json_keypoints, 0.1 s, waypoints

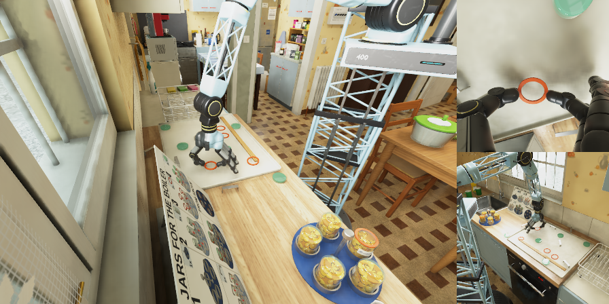R 512 -513 31, 0 0 -100, -35 94 0, 48, tips 0 -37 159, 30 110 168, 0 34 161, -30 111 168. Camera 1113 -154 589, -75 -34 -57, -43 90 2
{"arm": {"points": [512.2, -512.9, 150.9, 523.8, -544.4, 30.7, 499.8, -480.9, 31.0], "thumb": [0.0, -36.9, 158.6], "index": [30.3, 110.3, 167.9], "middle": [0.0, 34.3, 160.5], "ring": [-30.3, 110.6, 167.8]}}

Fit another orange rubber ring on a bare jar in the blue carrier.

{"arm": {"points": [514.1, -498.8, 173.6, 523.4, -523.0, 53.6, 505.3, -473.6, 53.7], "thumb": [0.0, -32.4, 156.0], "index": [30.3, 99.5, 174.4], "middle": [0.0, 27.5, 157.7], "ring": [-30.3, 99.7, 174.4]}}
